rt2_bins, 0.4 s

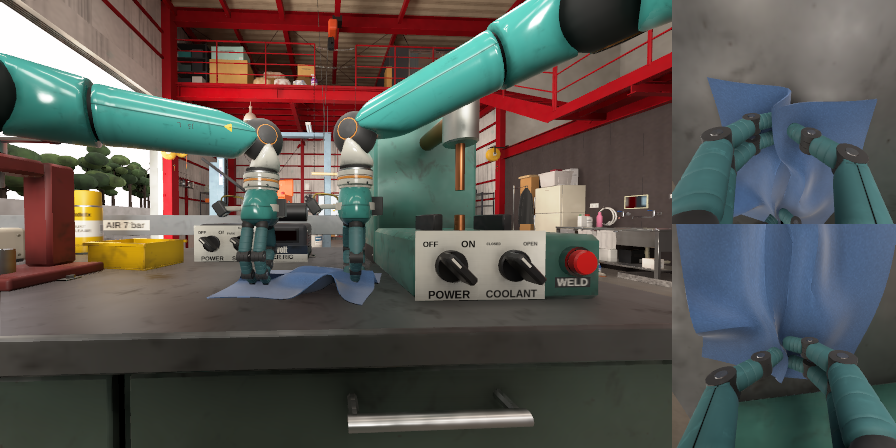R 563 -51 837, 3 0 -100, 100 -8 3, 0, tips 0 -9 142, 12 7 144, -12 9 144. L 576 109 834, -2 0 -100, 100 -8 -2, 8, tips 0 12 141, 12 -13 143, -12 -13 143. Camera 179 -4 930, 100 -4 -2, -4 -100 0

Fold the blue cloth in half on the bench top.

0 128 128 128 128 128 128 255 128 128 128 128 128 128 128 128 128 128 128 128 128 128 128 220 128 130 129 128 127 128 128 127 129
